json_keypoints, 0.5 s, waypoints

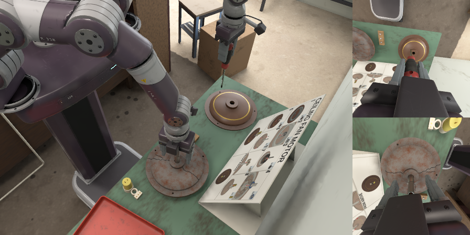R 417 36 117, 0 0 -100, -95 -31 0, 72. L 361 370 271, 0 0 -100, 5 100 0, 33. Base. Camera 676 -288 865, -38 47 -80, 78 63 0
{"right": {"points": [416.9, 35.7, 237.2, 460.6, 49.6, 117.1, 372.9, 21.4, 117.2]}, "left": {"points": [361.0, 370.8, 390.8, 362.6, 397.0, 270.8, 359.7, 343.8, 270.9]}, "base": [0.0, 0.0, 0.000]}

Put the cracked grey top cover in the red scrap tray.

{"right": {"points": [419.1, 38.0, 203.7, 459.0, 50.6, 83.6, 378.8, 24.9, 83.8]}, "left": {"points": [360.8, 370.3, 391.4, 362.1, 391.6, 271.3, 359.8, 348.3, 271.4]}, "base": [-0.1, 0.0, 0.000]}
